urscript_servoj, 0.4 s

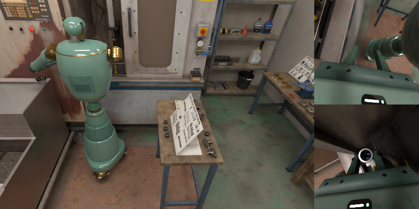R joints 59 -12 -44 48 74 -84 -11, 553 136 1080, 14 54 -83, 96 -26 0, 38. L joints 20 55 -42 140 -137 86 130, 268 128 1078, 2 -55 -83, -100 -4 -1, 51. Torso joints 495. Base. Camera -1433 -505 1991, 79 -5 -61, -3 -100 3
servoj([1.0301, -0.2173, -0.7697, 0.8378, 1.2887, -1.4679, -0.1933]) # right
rq_move(167) # right
servoj([0.3550, 0.9613, -0.7278, 2.4353, -2.3946, 1.5083, 2.2656]) # left
rq_move(137) # left
set_torso([0.495])
set_base([0.000, 0.000, 0.0000])

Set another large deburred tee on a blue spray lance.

servoj([1.0180, -0.2187, -0.7721, 0.8210, 1.2792, -1.4413, -0.2186]) # right
rq_move(255) # right
servoj([0.3542, 0.9616, -0.7279, 2.4364, -2.3955, 1.5079, 2.2663]) # left
set_base([0.000, 0.000, 0.0005])
